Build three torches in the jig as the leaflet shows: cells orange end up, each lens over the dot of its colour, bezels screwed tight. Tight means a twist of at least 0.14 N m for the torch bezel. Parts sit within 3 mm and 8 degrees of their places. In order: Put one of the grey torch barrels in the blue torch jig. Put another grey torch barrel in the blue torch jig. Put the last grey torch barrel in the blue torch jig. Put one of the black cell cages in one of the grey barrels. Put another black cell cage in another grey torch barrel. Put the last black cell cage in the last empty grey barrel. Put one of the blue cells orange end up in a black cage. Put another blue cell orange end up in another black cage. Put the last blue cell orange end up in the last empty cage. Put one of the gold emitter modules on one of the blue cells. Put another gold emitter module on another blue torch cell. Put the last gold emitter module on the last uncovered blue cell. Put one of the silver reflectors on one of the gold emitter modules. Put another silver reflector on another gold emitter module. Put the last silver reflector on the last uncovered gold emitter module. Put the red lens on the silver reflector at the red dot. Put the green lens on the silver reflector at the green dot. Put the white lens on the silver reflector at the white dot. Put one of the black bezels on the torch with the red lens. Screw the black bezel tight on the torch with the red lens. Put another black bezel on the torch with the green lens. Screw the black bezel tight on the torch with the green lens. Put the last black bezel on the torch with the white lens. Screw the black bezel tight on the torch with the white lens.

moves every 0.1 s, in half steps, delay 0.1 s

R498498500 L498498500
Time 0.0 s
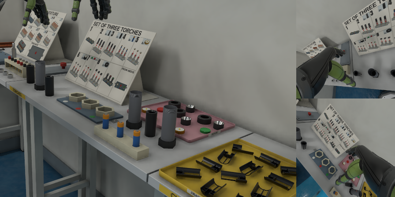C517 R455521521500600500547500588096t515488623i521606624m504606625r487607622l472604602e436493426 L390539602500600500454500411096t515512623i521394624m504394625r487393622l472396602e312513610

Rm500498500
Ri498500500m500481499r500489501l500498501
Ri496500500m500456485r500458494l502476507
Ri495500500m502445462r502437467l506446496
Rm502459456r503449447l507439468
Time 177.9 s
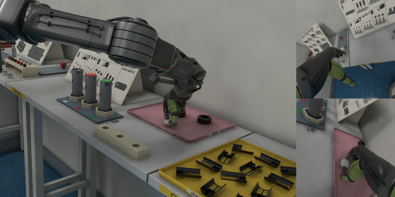C517 R525597509500600500479500598016t517525607i518567608m506543570r491540562l479540556e494524427 L362558581500600500455500411096t515512623i521394624m504394625r487393622l472396602e274519567

R482414507500504500500t500504498m500500497r500500497l500501498
R473412513500504500500
R461420520500504500500m500500497r499501497l500501498
R451434527500506500500
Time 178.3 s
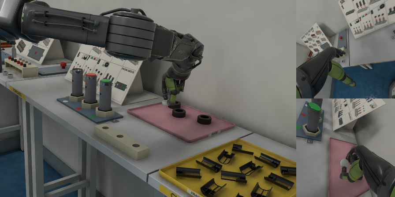C517 R520579511500600500481500598016t517525607i518567608m506544566r491540559l478541554e492520423 L362558581500600500455500411096t515512623i521394624m504394625r487393622l472396602e274519567

R442446531500506500500
R430458538500506500500m500501498r500501499l500500498
R420470542500506500500
R412476547500508502500
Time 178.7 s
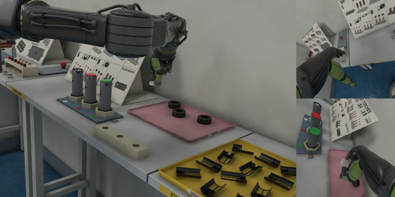C517 R505568520501600500487500599016t517525607i518567608m506544563r490542556l478542551e493520424 L362558581500600500455500411096t515512623i521394624m504394625r487393622l472396602e274519567

R408478549500508502500
R405478551502506500500
R406480549502508500500
R406480549500508502500
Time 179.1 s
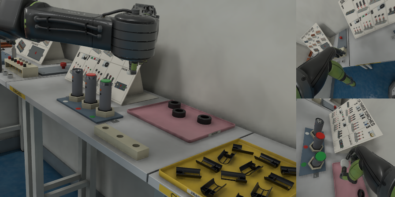C517 R487565530501600500492500600016t517525607i518567608m506545563r490542556l478542551e495523433 L362558581500600500455500411096t515512623i521394624m504394625r487393622l472396602e274519567

R406480549500508502500r500501499e512512575
R406480549500508500500
R406480549500508500500
R406484549500508500500
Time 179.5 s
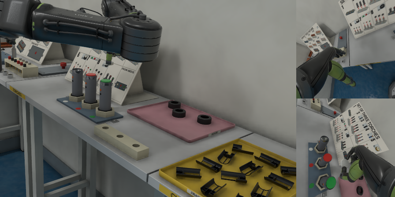C517 R467561541500600500498500600016t517525607i518567608m506545563r490543556l478542551e498527451 L362558581500600500455500411096t515512623i521394624m504394625r487393622l472396602e274519567

R410488547500506500500
R418502542500506500500
R428518536e482512579
R447534525500502500500
